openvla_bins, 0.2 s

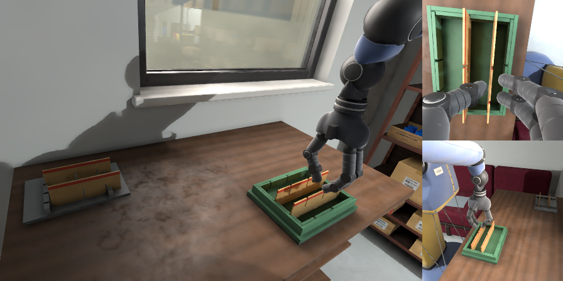R 282 97 586, -7 90 43, 55 40 -74, 15, tips 0 -20 177, 15 18 178, -15 18 178. Camera 447, 11 -88 -46

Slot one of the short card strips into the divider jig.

127 125 126 128 128 128 26 128 128 128 128 128 128 128 128 128
